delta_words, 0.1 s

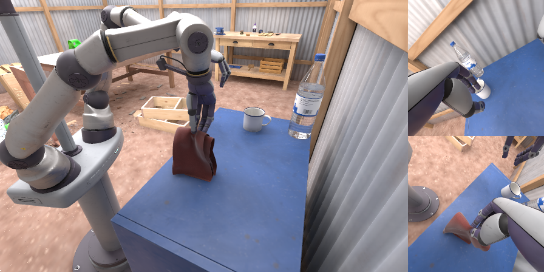R -31 310 515, -15 91 -39, 33 42 85, 0, tips 18 49 134, 23 63 138, 5 60 137, -12 56 134. L 41 259 771, 17 98 -4, -96 17 23, 31, tips 17 -28 137, 25 -75 138, 6 -75 138, -14 -75 134. Camera 463, -1 54 84, 100 2 0

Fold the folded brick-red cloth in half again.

R right 11 down 27 away 26 tipnear 1 tipleft 1t502524488i498479491m500492495r500500500 L right 0 close 1t500500500i500499500m500499499r500500500
